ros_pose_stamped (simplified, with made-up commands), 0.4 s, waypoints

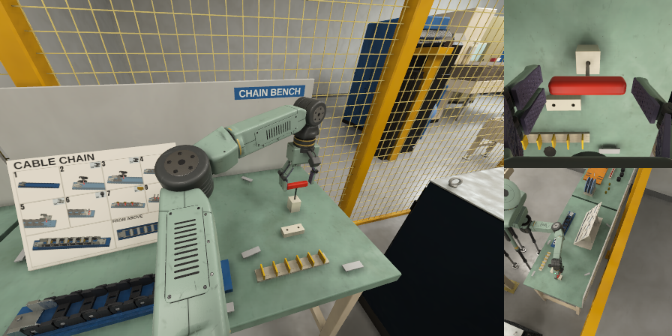R 674 -356 125, 2 -1 -100, -10 -99 1, 94. Base. Head -20 31. Camera 241 -31 502, 80 -29 -52, -34 -94 0
pose: {position: {x: 0.6736, y: -0.3564, z: 0.1254}, orientation: {x: 0.999, y: -0.052, z: 0.010, w: 0.006}}
gripper: {position: 0.0937}
base: {forward: 0.0000, left: 0.0000, turn_left: 0.000}
head: {pan: -0.350, tilt: 0.548}

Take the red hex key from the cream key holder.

pose: {position: {x: 0.6733, y: -0.3559, z: 0.1195}, orientation: {x: 0.999, y: -0.051, z: 0.009, w: 0.006}}
gripper: {position: 0.0697}
